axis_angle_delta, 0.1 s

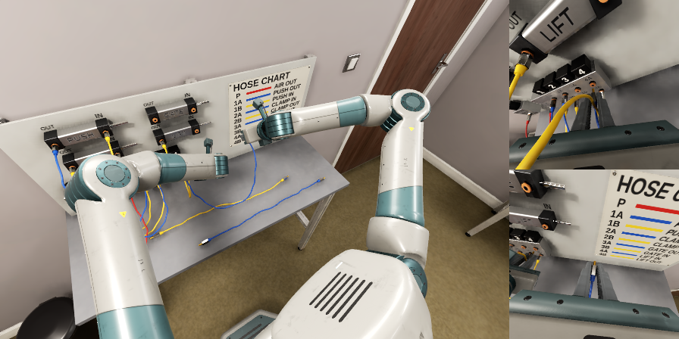R 690 -232 274, 70 -1 -71, -1 -100 0, 14. L 757 14 143, 71 28 -65, -1 -91 -41, 14. Base. Camera 111 124 868, 54 -38 -75, -52 -85 6

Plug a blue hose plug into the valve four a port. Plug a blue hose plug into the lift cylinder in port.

right position: 0.0 0.0 0.0; gripper: 0.0
left position: 1.0 0.0 0.1; rotation: -0.25 -0.85 -0.47 0.2; gripper: 0.0
base: 0.0 0.0 0.0
